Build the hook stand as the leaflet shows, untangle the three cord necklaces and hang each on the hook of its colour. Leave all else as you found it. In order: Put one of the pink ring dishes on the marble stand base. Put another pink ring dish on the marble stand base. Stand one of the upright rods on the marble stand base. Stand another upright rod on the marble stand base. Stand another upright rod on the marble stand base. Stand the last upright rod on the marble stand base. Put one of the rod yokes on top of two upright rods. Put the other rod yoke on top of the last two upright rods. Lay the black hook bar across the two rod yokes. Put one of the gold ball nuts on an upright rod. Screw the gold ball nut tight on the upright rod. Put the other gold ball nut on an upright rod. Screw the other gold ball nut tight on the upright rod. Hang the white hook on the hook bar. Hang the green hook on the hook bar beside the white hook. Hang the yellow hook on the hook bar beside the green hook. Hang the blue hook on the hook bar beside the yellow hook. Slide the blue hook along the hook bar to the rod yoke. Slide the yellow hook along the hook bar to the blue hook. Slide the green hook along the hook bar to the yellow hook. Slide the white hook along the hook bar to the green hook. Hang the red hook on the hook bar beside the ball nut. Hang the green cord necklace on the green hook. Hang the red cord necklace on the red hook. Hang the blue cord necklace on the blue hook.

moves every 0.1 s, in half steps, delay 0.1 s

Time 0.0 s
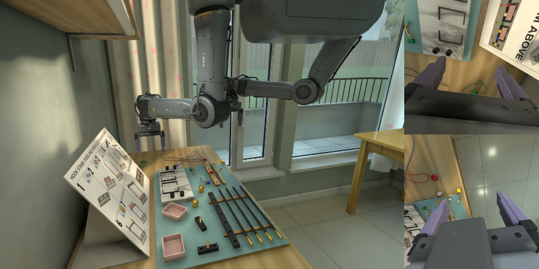C518 R537572513500600500597500524094e602521450 L443586461500600500403500476094e507527399

hold
R500496500 L500496500
R500484500e500484500 L500484500e500484500
R500468500e500466500 L500468500e499466498
R498456501e500456500 L498456501e500456500
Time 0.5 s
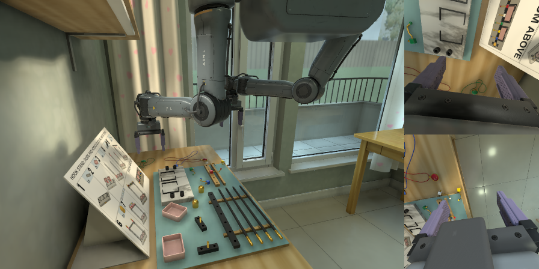C518 R537568513500600500597500524094e602517450 L443582461500600500403500476094e507524399

R500450500e500458500 L500450500e502458503
R500450500e500458500 L500450500e502460503
R500458500e500460500 L500456500e500460500
R500460500e500460500 L500460500e500460500
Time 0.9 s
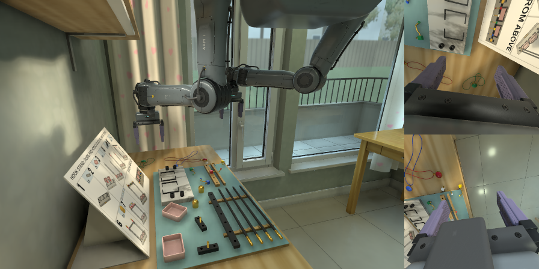C518 R537557514500600500597500524094e602508450 L443571461500600500403500476094e507515400

R500460500e500460500 L500462500e500460500
R500462500e500460500 L500462500e500460500
R500462500e500460500 L500462500e500460500
R500462500e500460500 L500462500e499460498
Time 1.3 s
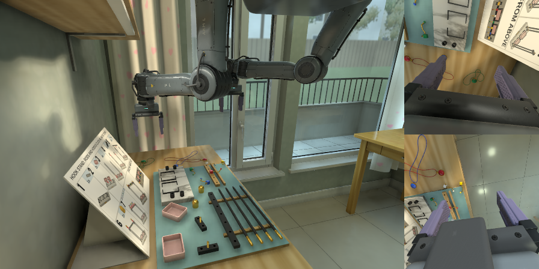C518 R537547513500600500597500524094e602499450 L443561461500600500403500476094e507506400

R500470500e500460500 L500470500e496460498
R500484500e500472500 L500484500e495472496
hold
hold
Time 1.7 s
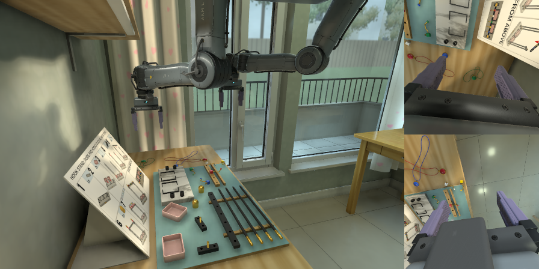C518 R537545513500600500597500524094e602493450 L443559461500600500403500476094e506500399

hold
hold
L500500500
B501499503
B502497510
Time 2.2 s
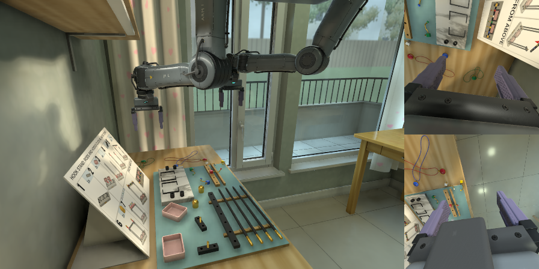C518 R537545513500600500597500525094e602493450 L443559461500600500403500475094e507500399

B504495519
B506493528
B509490537
B511488545
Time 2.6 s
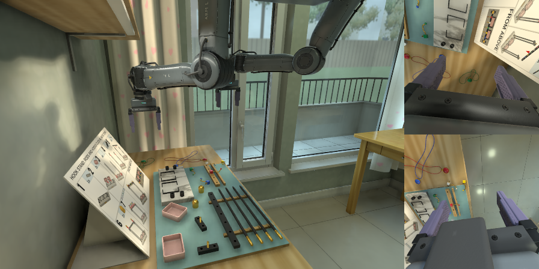C518 R530545514500600500595500532094e600493456 L441559454500600500405500468094e509500397

B512486552
B513485559
B515483565
B517482570
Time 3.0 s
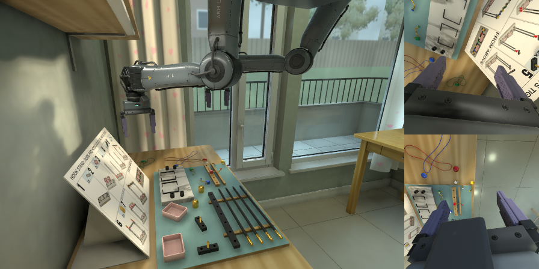C518 R516545513500600500587500549094e595493468 L438559438500600500413500451094e516500394

B518481574
B518480577
B518480579
B519479581
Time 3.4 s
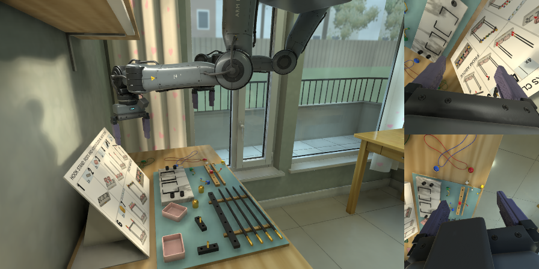C518 R495545507500600500572500570094e585493483 L440559414500600500428500430094e525500393

B519479581
B519480580
B518481577
B518481574
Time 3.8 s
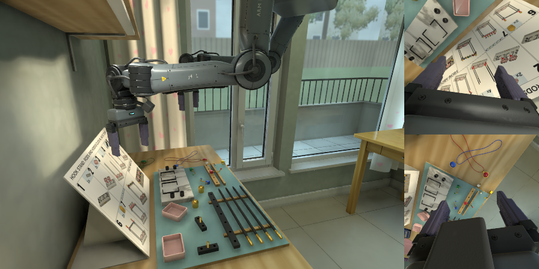C518 R478545497500600500553500585094e571493495 L447558393500600500447500415094e535500393

B517481570
B515483565
B513485559
B512487553
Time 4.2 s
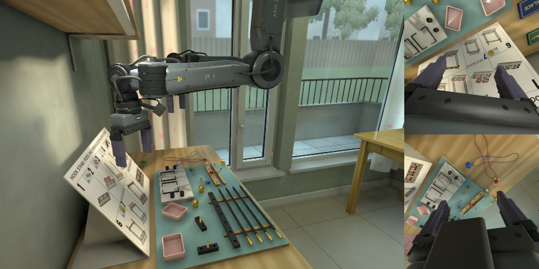C518 R468545487500600500537500593094e557493502 L455559380500600500463500407094e543500395

B511488546
B509490537
B506492528
B504495520
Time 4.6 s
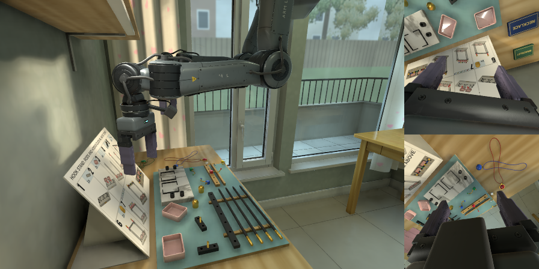C518 R462544480500600500526500597094e548493505 L462559372500600500474500403094e547500397

B502497511
hold
hold
hold
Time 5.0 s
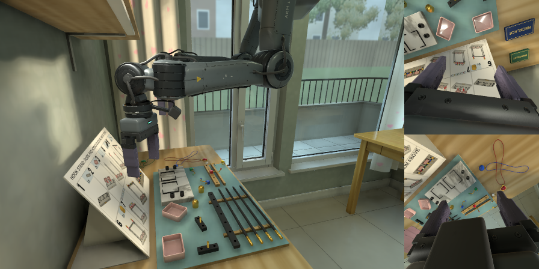C518 R461545478500600500524500597094e547493506 L463559370500600500476500403094e548500397

hold
R518500519 L502504499500510500494
R539500540 L502510496501522502500
R560502560 L507518496501534502500
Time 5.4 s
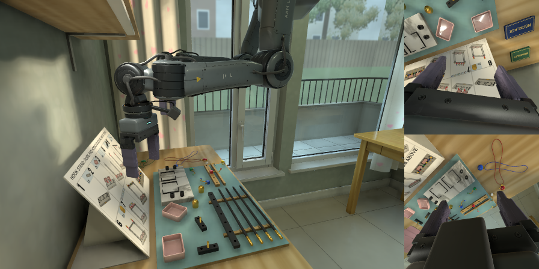C518 R465544482500600500524500597094e552495508 L463559370500600500468500405094e548500397

R571502570 L508522493502544503500
R575502577 L508524491504550502500
R578500578 L508526491504554502500
R575500577 L507526492502556503500
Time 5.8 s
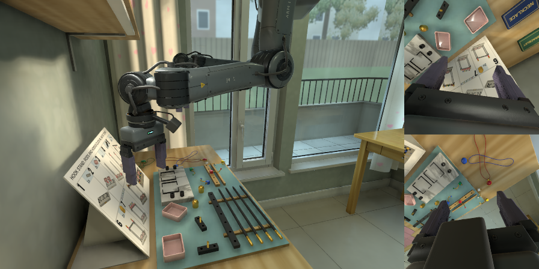C518 R481544499500600500524500597094e570500513 L465565368498600503436501423088e547500396

R575502577 L508528491502556503500
R573502573 L510528490502556503500
R568500569 L511526491502556503500
R553500555 L513528490502556503500
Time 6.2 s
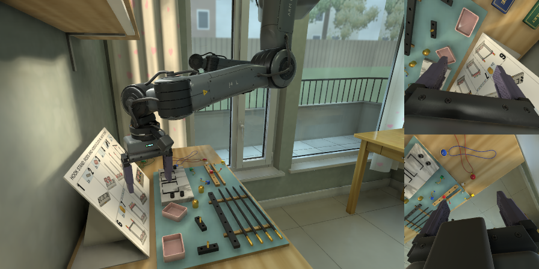C518 R499544516500600500524500597094e587500514 L468572366497600506407500462088e547500390

R535500535 L513528490502556503500
R516500516 L510526490502556503500
L511528491504556502500
L513530490503556501500
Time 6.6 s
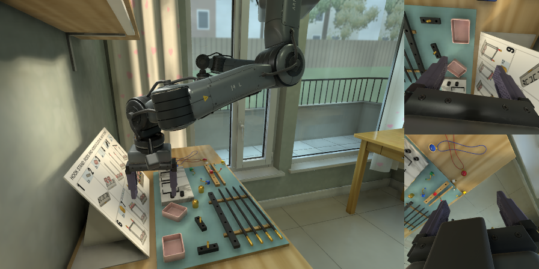C518 R502544520500600500524500597094e592499513 L470577364498600508400498500088e548498379

L513530490501556502500
L514532492500556504500
L514534492500556504500
L514534492499554503500e497486460
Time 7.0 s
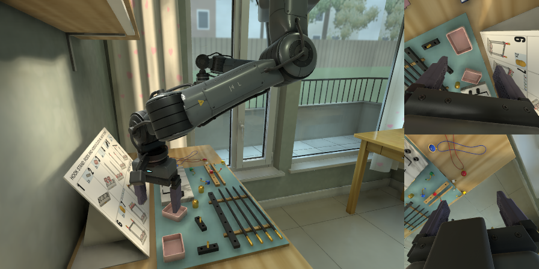C518 R502545520500600500524500597094e592499514 L473585362500600509412496546088e548495367

L513534490497554502500e496486465
L514538492497556502500e493484465
L514540492495556503500e492484466
R500500500 L514540492495556503500e492486470
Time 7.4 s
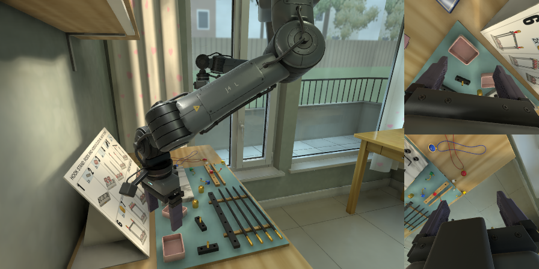C518 R502545520500600500524500597094e592499514 L476593360502600505435497576088e546492360

L515540494495554503500
L510536494495548503500
L508530493495542503500
L507520496497532502500
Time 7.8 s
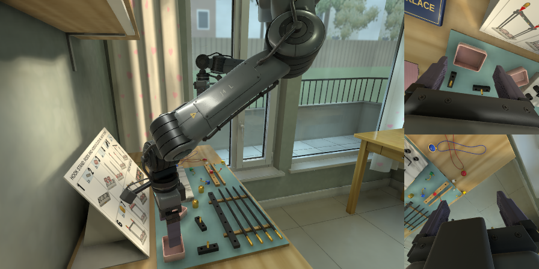C518 R502544520500600500524500597094e592499514 L478601359501600501467499594088e543489355

L505514497498520501500
hold
L500502500
L502500499500500500500
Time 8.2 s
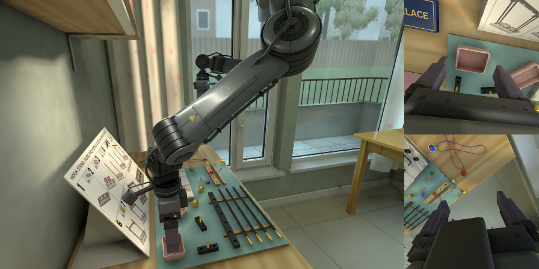C518 R502544520500600500524500597094e592499514 L479603358500600500476500597088e542489354

L503500501
L501502502
L501516502
L502530503
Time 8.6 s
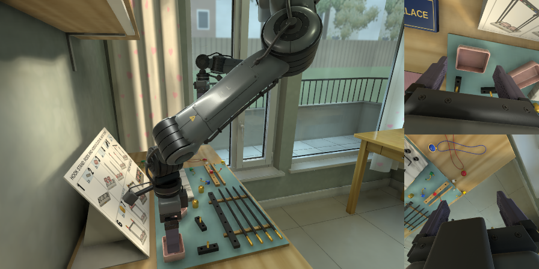C518 R502545520500600500524500597094e592499514 L479604358501600500476500597088e541489355

L500536504
L501534502
L500530500
L500524500
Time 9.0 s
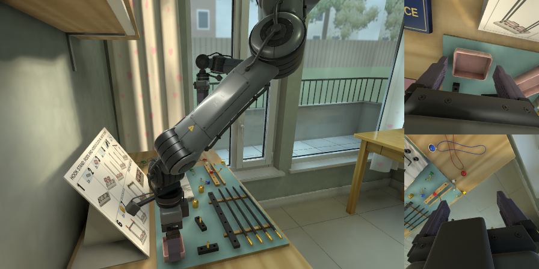C518 R502544520500600500524500597094e592499514 L480613359501600500476500597088e536490359

L498514501
hold
hold
L502500499500500500476
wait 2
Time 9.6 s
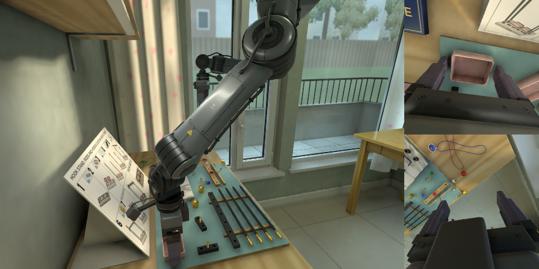C518 R502544520500600500524500597094e592499514 L479614359500600500476500597088e535491360

hold
hold
hold
hold
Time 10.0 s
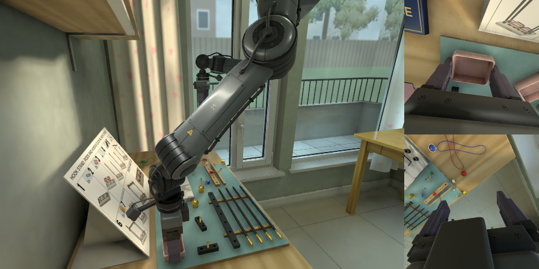C518 R502544520500600500524500597094e592499514 L479614359500600500476500597069e535491360

hold
L500500500500500500494
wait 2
L500472500
L499448503e546494476
L498446508
L493456527
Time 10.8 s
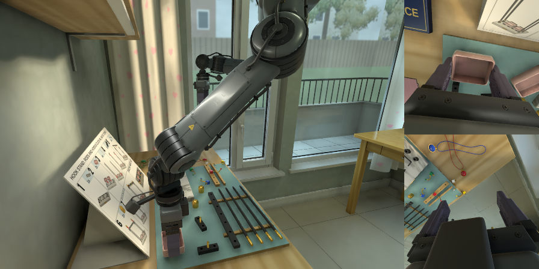C518 R502545519500600500524500597094e592499514 L479605360500600500476500597069e542490356

L485464553
L482472576
L477478596
L473480608e492520546
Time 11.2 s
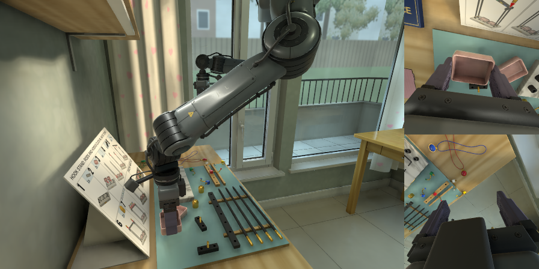C518 R502545520500600500524500597094e592499514 L476599372500600500476500597069e543492359

L470482615e487520554
L472486618e479518556
L471490617e470516557
L471494617e465512560
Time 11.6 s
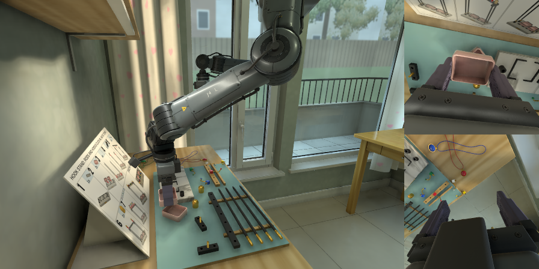C518 R502545520500600500524500597094e592499514 L469595401500600500476500597069e538496372

L473502617e462508562
L476508618e457504565
L481516618e452502569
L484522616e449496576
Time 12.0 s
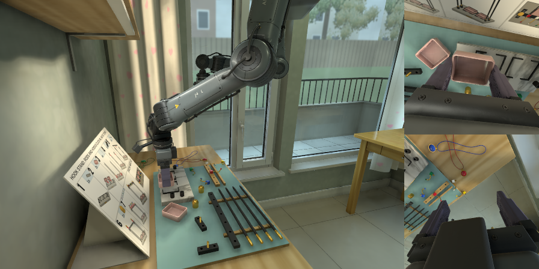C518 R502545520500600500524500597094e592499514 L465597424500600500476500597069e529497386

L485526613e447488584
L486526608e448482590
L489520585
L494514557
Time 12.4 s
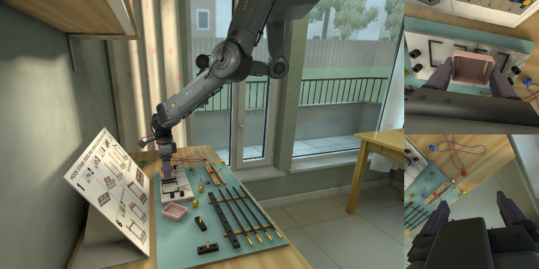C518 R502544520500600500524500597094e592499514 L461603450500600500476500597069e517493405

L496508525
hold
hold
hold
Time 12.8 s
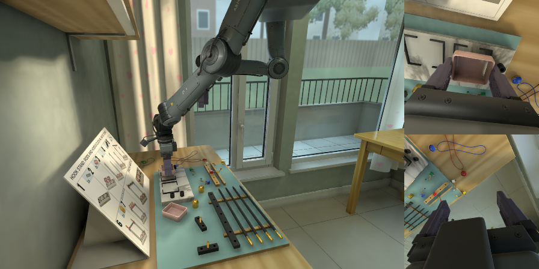C518 R502545520500600500524500597094e592499514 L461604453500600500476500597069e515492409

L500514500
L500528500
L500522500
L500510500
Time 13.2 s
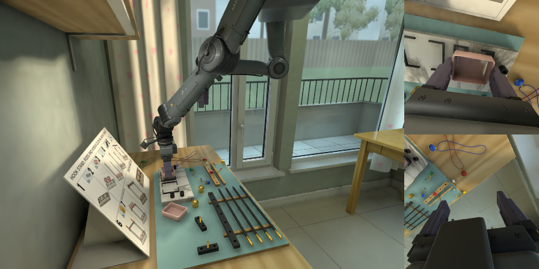C518 R502544520500600500524500597094e592499514 L461608453500600500476500597069e511489414

L502508499
L500508500500500500511
hold
hold
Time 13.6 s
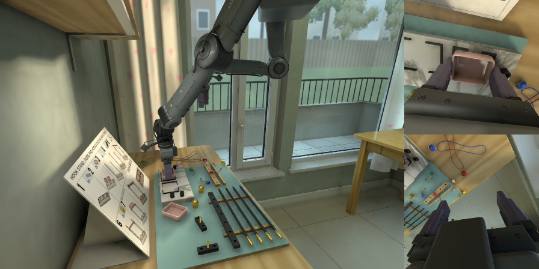C518 R502544520500600500524500597094e592499514 L461609453500600500476500597069e509487417

L500500500
hold
hold
hold
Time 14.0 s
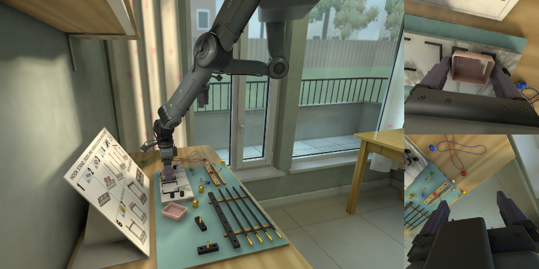C518 R502544520500600500524500597094e592499514 L461609453500600500476500597080e509487417

hold
L497478499
L499454498500500500508
L505450488500498500500
L508458482501494502500
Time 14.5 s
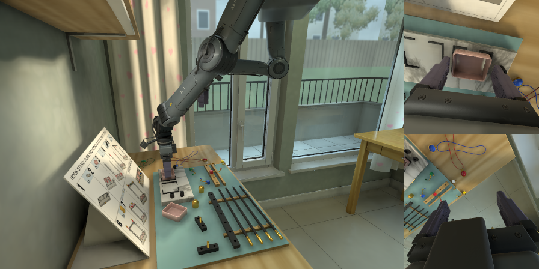C518 R502545519500600500524500597094e592499514 L461602452500600500475500597080e516493406

L510464462501486502500
L517466437501478502500
L522468415501470502500
L527472399501464502500
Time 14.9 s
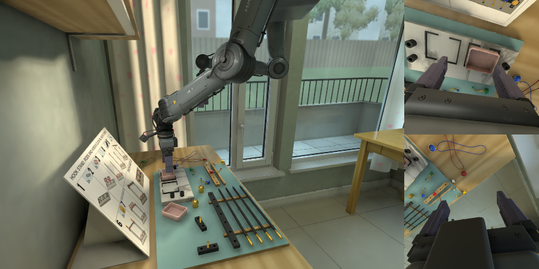C518 R502544520500600500524500597094e592499514 L464595442498600501464499593088e529498392

L529484391502460503500
L530496388500458504500
L530512388500456500500
L527526392499454498500
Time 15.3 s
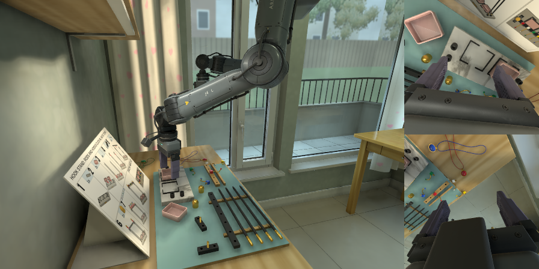C518 R502545520500600500524500597094e592499514 L470592418496600501437497578088e545498380

L524538403501456497500
L522544415500460496500
L515538438500468496500
L509526460501478497500e502502508
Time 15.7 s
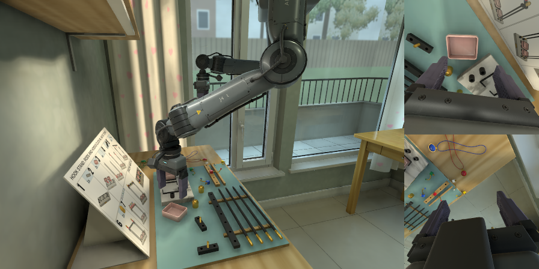C518 R502545520500600500524500597094e592499514 L475600398499600500416499554088e548498378

L504512479
L503504494499498498500
hold
hold
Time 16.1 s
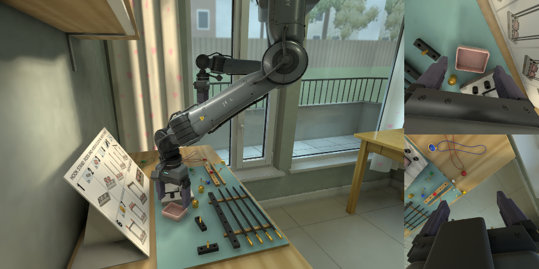C518 R502544520500600500524500597094e592499514 L476603394500600500412500548088e548498379

L499516503
L499532503
L499536503
L501534502
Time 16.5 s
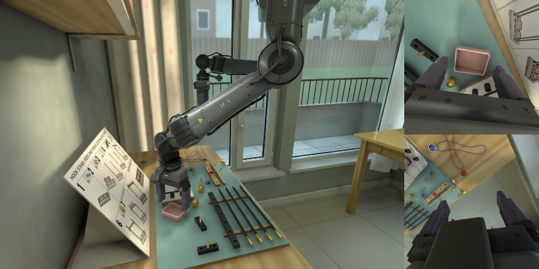C518 R502544520500600500524500597094e592499514 L476607395500600500412500548088e545498379

L501530502
L500526500
L500516500
hold
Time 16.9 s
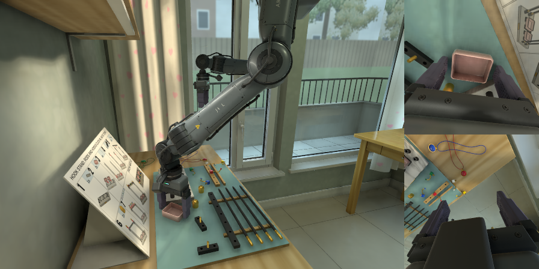C518 R502544520500600500524500597094e592499514 L476613395500600500412500548088e541498381

hold
L500500500500498500476
hold
hold
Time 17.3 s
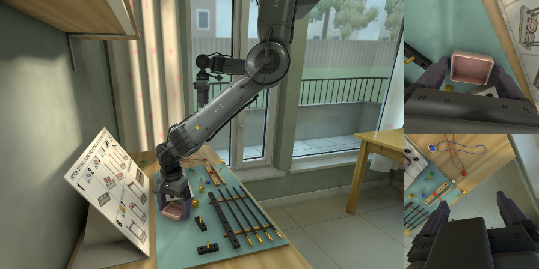C518 R502544520500600500524500597094e592499514 L476614395500600500412500548088e541498381

hold
hold
hold
hold
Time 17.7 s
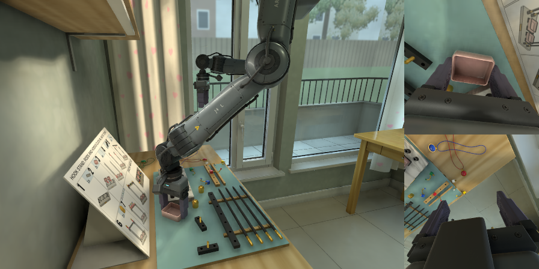C518 R502544520500600500524500597094e592499514 L476614395500600500412500548069e541498381

hold
L500500500500500500494
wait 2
L500472500
L501446502500502500500
L499444505500506500500
L491452517498514501500
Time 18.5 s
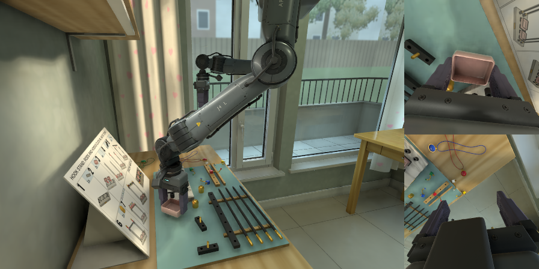C518 R502545520500600500524500597094e592499514 L476606395500600500413500549069e546498378

L484462532498522501500
L482472545498532501500e490500503
L480484560498542501500e473500509
L478496573497550499500e456498512
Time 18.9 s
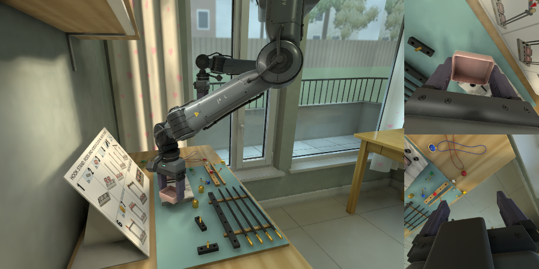C518 R502545520500600500524500597094e592499514 L472599405499600498427500569069e544498379

L477508580499554498500
L480516581502554499500
L485520574503550498500
L491520563503542498500
